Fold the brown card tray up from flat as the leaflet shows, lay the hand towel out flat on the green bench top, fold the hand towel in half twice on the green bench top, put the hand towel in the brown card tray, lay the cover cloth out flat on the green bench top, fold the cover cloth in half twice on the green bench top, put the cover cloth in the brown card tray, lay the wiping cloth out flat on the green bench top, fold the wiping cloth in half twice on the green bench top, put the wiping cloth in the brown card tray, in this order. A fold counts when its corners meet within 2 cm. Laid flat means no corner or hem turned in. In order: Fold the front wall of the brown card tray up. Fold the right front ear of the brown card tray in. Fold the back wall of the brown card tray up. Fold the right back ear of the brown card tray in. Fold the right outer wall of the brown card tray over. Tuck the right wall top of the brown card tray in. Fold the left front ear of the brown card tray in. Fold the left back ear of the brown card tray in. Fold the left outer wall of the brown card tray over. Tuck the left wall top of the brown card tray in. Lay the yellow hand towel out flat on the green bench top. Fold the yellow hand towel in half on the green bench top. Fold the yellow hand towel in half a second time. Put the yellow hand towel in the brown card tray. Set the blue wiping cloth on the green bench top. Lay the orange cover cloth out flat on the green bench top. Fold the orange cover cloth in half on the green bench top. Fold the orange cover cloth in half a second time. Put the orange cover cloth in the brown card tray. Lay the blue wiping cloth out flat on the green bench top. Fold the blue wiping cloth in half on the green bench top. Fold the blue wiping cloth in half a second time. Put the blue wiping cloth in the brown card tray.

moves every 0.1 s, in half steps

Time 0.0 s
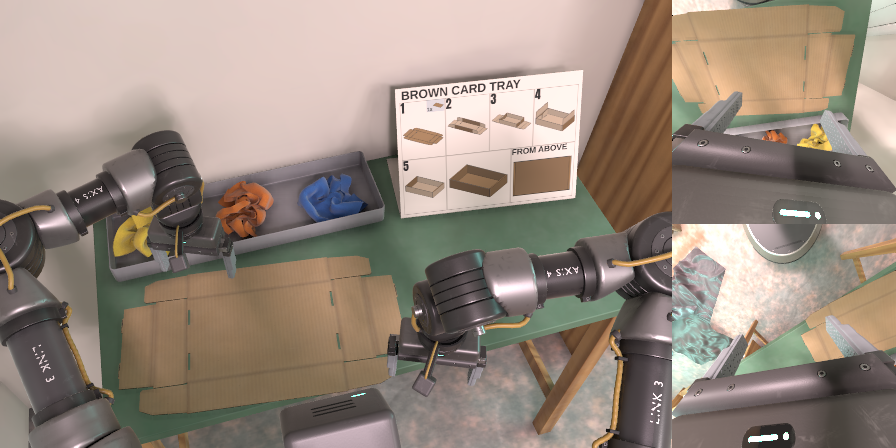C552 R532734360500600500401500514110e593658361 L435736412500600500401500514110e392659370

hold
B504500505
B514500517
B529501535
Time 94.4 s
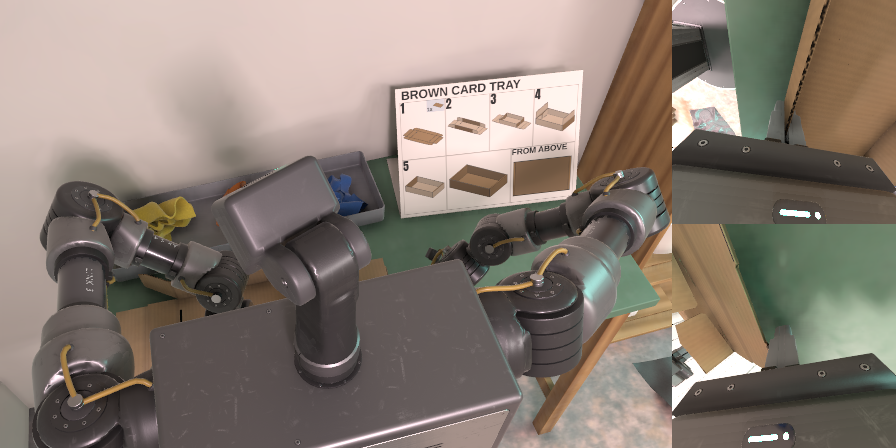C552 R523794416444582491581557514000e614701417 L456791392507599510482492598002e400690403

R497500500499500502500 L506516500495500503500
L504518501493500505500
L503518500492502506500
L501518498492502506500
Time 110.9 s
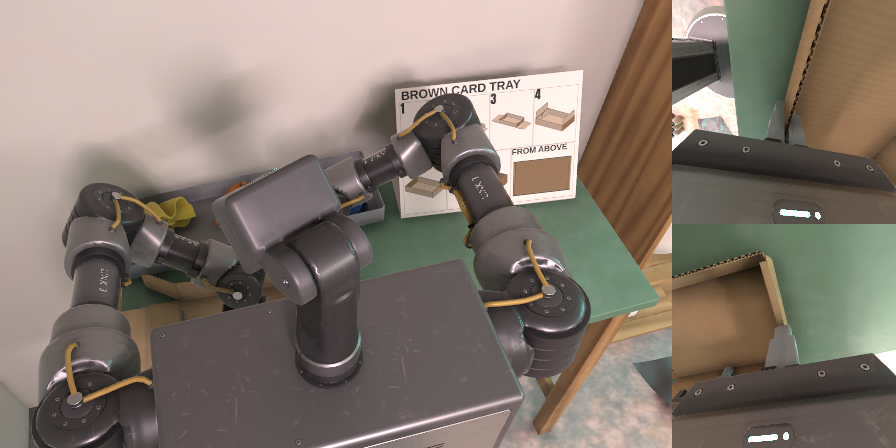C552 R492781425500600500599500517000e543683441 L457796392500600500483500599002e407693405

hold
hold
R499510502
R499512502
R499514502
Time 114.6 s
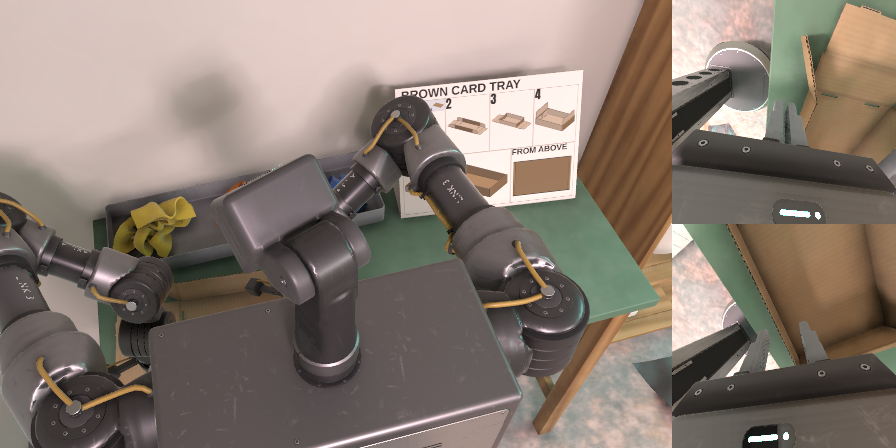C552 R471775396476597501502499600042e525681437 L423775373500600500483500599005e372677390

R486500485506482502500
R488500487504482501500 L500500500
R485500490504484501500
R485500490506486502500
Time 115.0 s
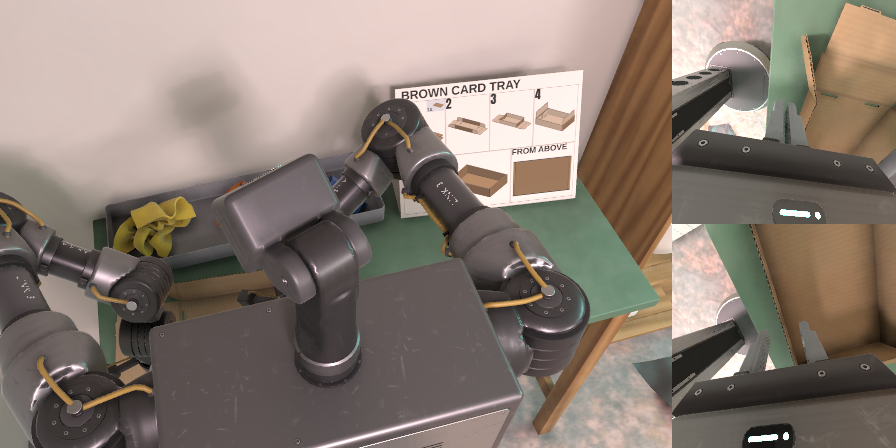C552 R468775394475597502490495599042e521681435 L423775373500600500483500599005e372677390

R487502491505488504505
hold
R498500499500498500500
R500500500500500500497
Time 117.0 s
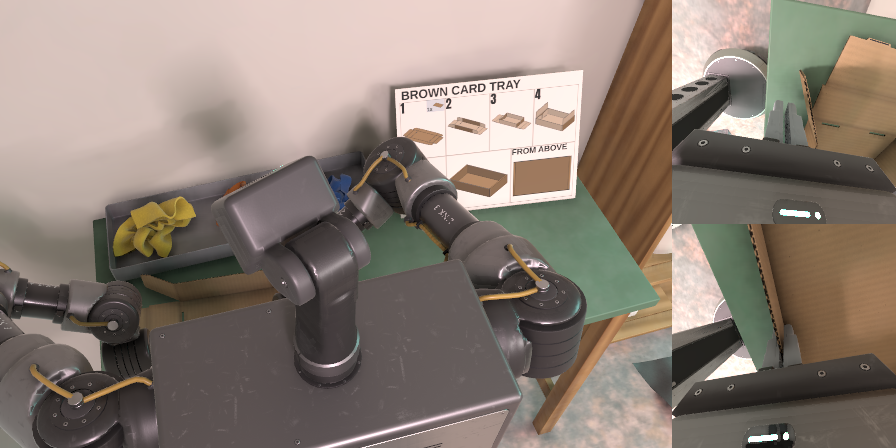C552 R465795393475597496483500599002e524699432 L413788370500600500483500599005e359690374

L500512503
L497504503500500500505
R502502501 L484498515
R502504501 L469496529500500500520
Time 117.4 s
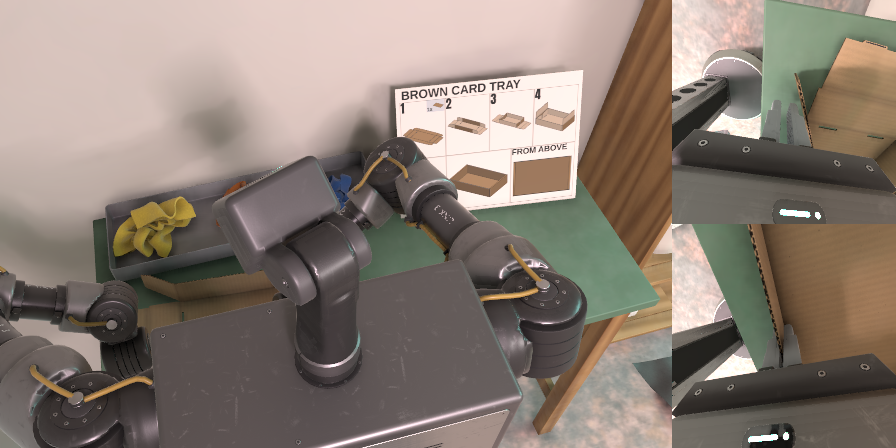C552 R465795393475597496483500599002e524699432 L411789372500600500483500599017e358690373

L468498533
L475500531500500500521
L485500527
L494500522500500500521
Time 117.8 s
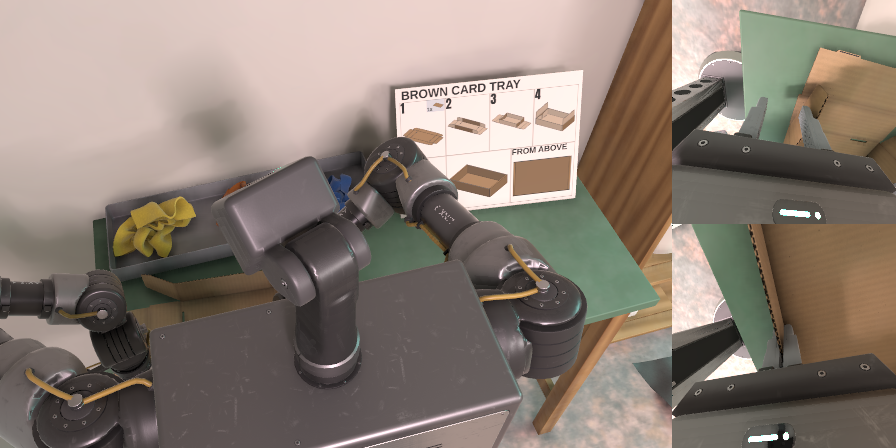C552 R465795393475597496483500599002e524699432 L407789378500600500483500599052e355688370

L503502521
L510502522500500500511
L516500527
L522500530500500500505
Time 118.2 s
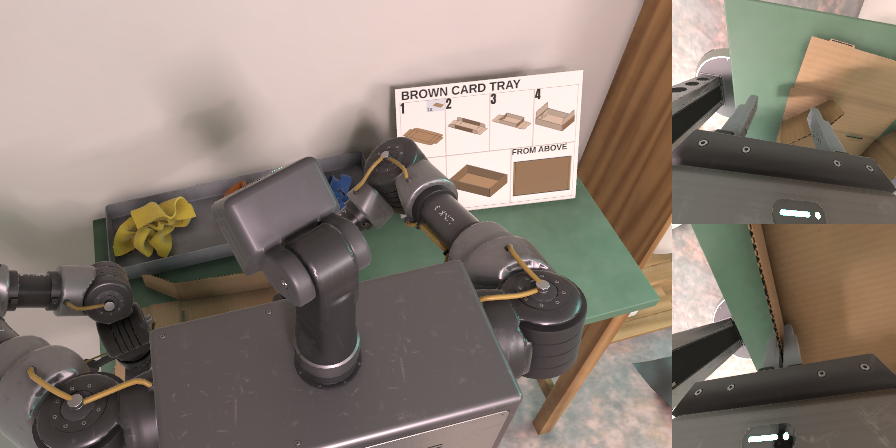C552 R465795393475597496483500599002e524699432 L409789382500600500483500599075e357688373

L529498531e529494536
L535498527500500500497
L539498526
L540500521
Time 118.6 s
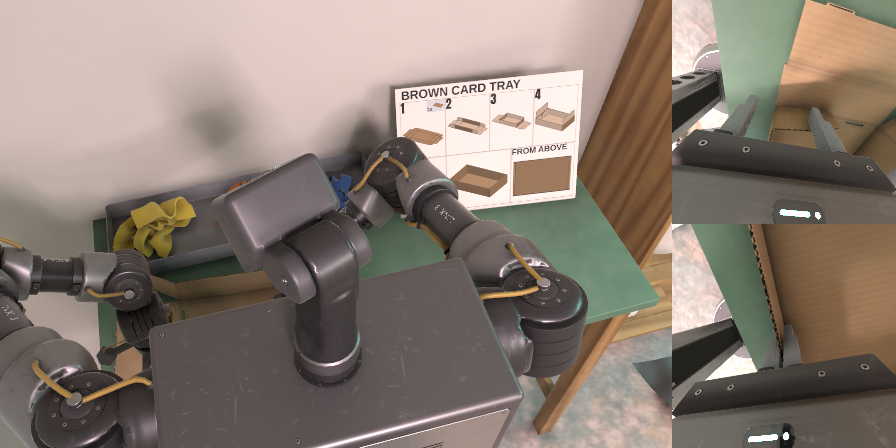C552 R465795393475597496483500599002e524698432 L416789388500600500483500599072e363687380

L528500514
hold
hold
hold
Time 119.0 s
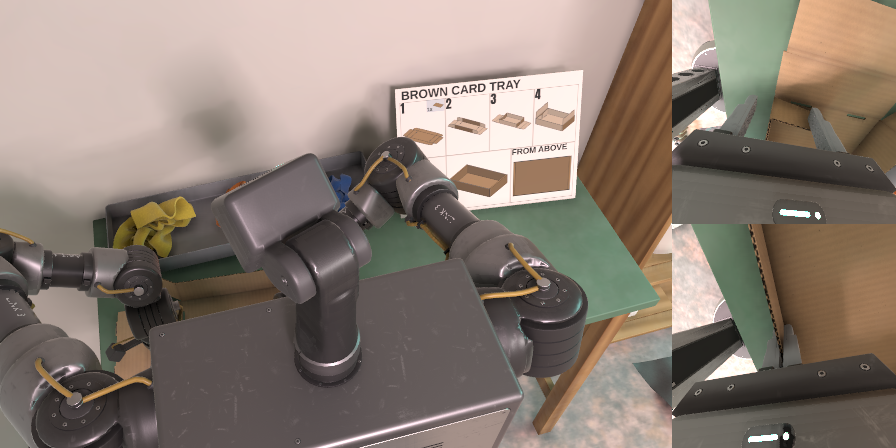C552 R465795393475597496483500599002e524698432 L418789389500600500483500599072e366688383

hold
hold
L519500506500500500490
L536500510500500500476
R500504500499500502500 L545500510
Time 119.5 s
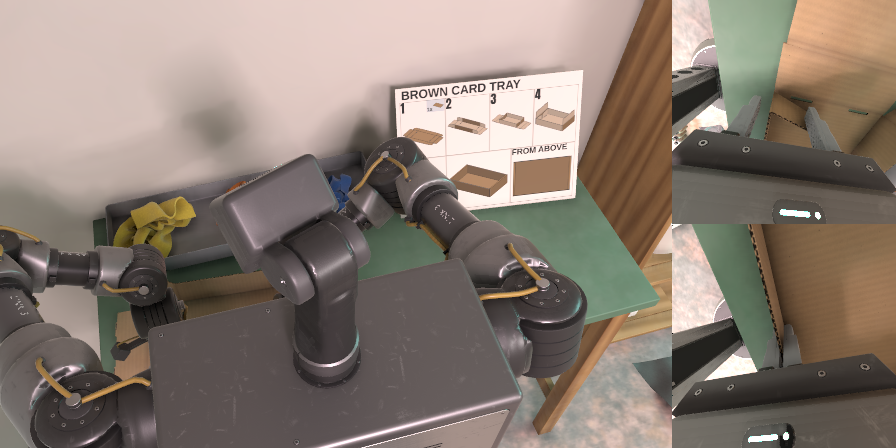C552 R465795393475597496483500599002e524698432 L421789389500600500483500599063e369688385

L540500506500500500481
L537500500
L531500495500500500489
L526500491e525502519
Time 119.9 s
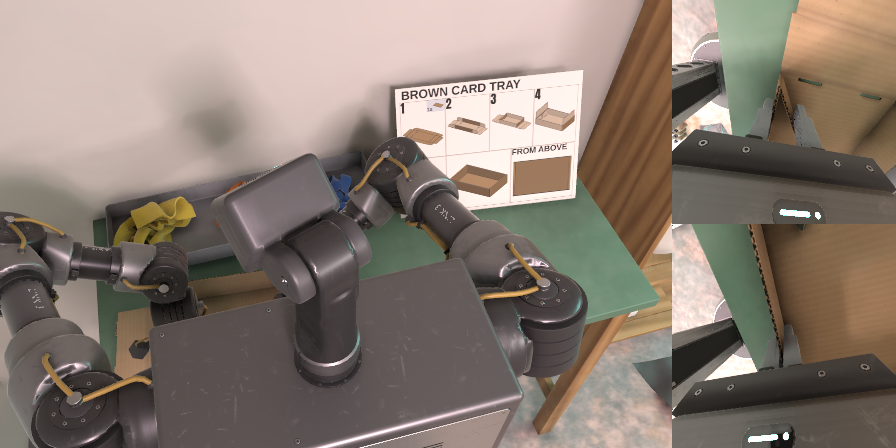C552 R466795393475597496483500599002e524698432 L429789390500600500483500599025e375690390

L519500493500500500490
L515498492
L510498495
L505500497
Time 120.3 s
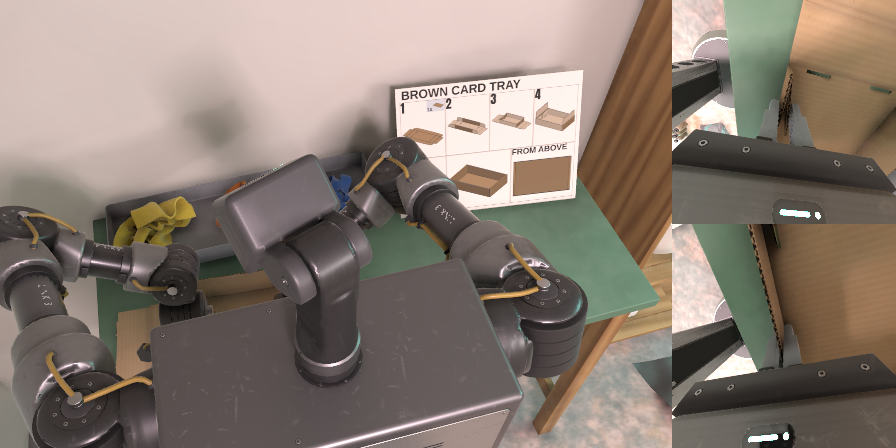C552 R466795393475597496483500599002e524698432 L432789388500600500483500599015e379690393

hold
hold
L500500500500500500493
hold
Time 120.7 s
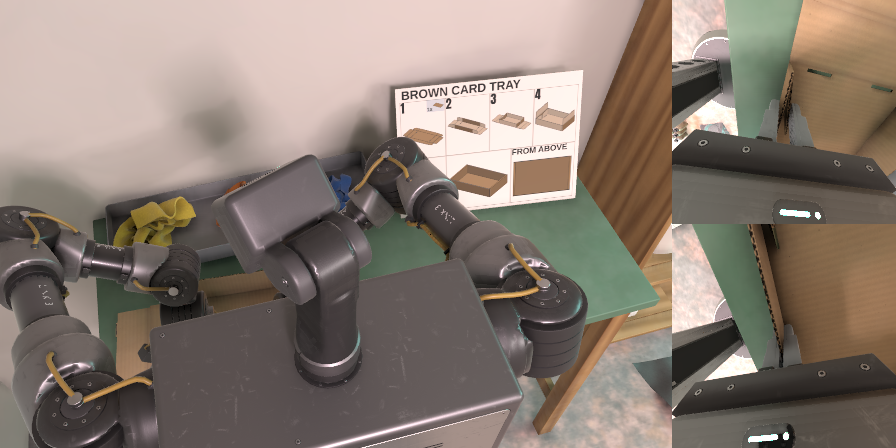C552 R466795393475597496483500599002e524698432 L433789388500600500483500599015e379690393

hold
hold
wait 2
L500500500500502500513
L499500502
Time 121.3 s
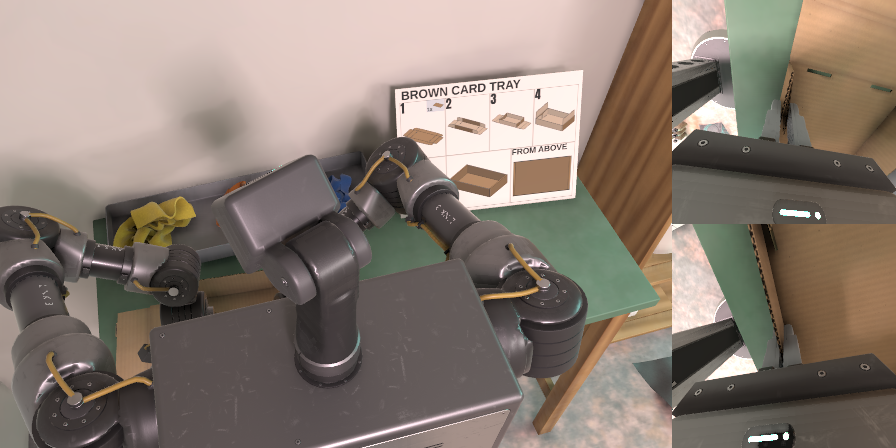C552 R465795393475597495483500599002e524699432 L433789388500600500483500599011e379690393

L496500502500500500526
L490500505
L485502508498500499523
L479502509
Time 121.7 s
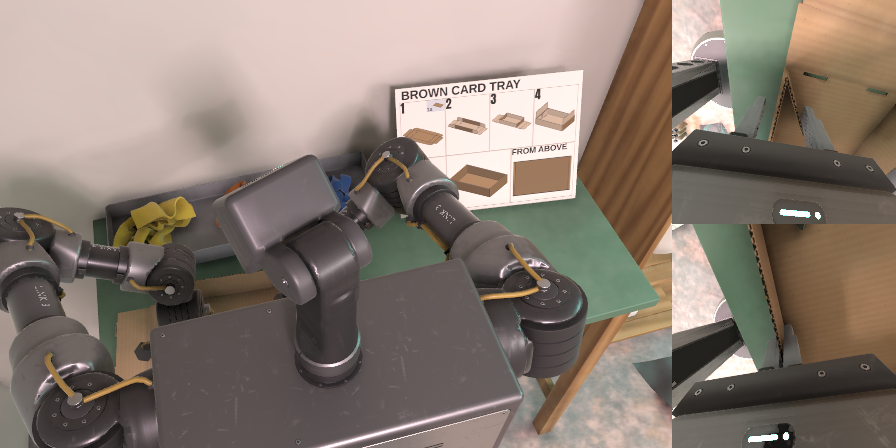C552 R465795393475597495483500599002e524699432 L430789389500600500483500598053e377690392

L471502506500500500515
L465500501
L457498497500500500510
L455498490
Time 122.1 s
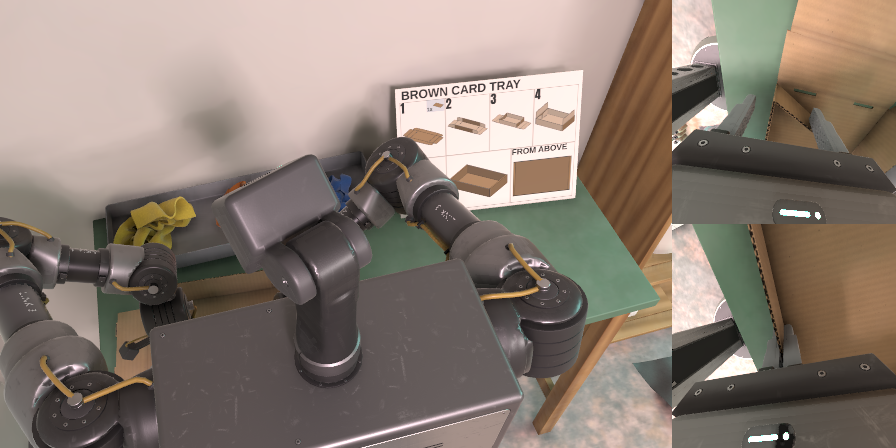C552 R466795393475597495483500599002e524699432 L423789389500600500483500598076e371689387

L455500488500500500504
L455500485
L458500482
L466500481e470490471
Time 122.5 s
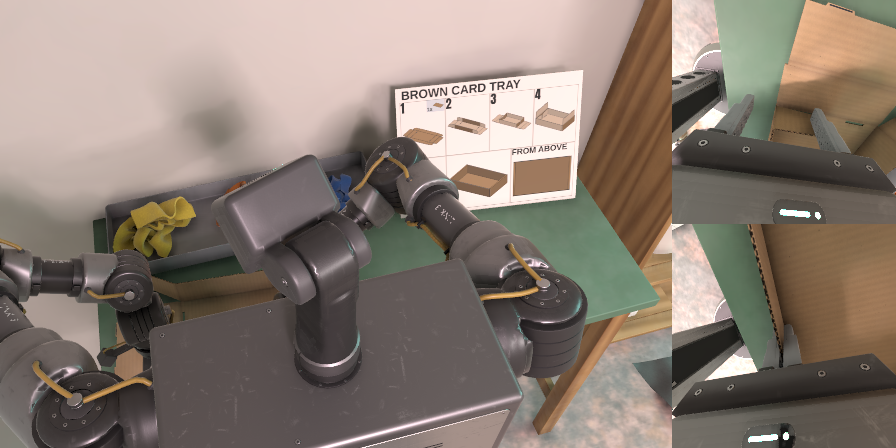C552 R465795393475597495483500599002e524699432 L415789386500600500483500599080e363688380

L475500483
L487500491
hold
hold
hold
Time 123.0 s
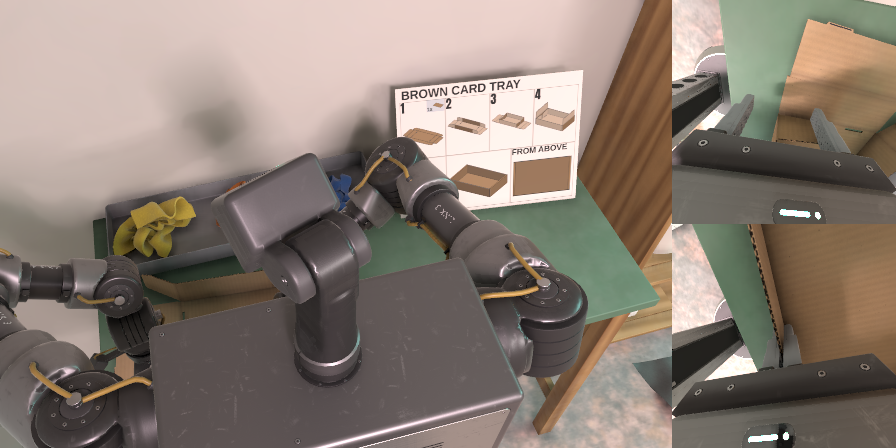C552 R465795393475597495483500599002e524698432 L412789384500600500483500599080e360687377

L496484507500500500491
L493468515500500500481
L490458523
L493460526500500500469
